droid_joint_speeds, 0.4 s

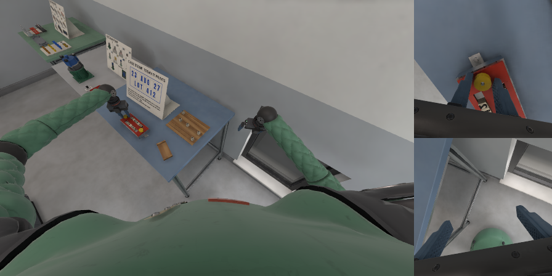R joints 0 39 -14 126 35 -92 44, 583 -309 107, 28 8 -96, -18 -98 -13, 110. L joints 51 51 -66 75 69 -76 -153, 833 505 47, 0 0 -100, 10 -99 0, 35. Torso joints 915. Base. Camera 131 -5 799, 52 -5 -85, -10 -99 0

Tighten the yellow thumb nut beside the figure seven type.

[0.00, 0.00, 0.00, 0.00, 0.00, 0.00, 0.00, 0.00, 0.03, 0.03, 0.04, 0.07, 0.02, -0.08, 0.15, 0.32, 0.000, 0.000, 0.000, 0.000]
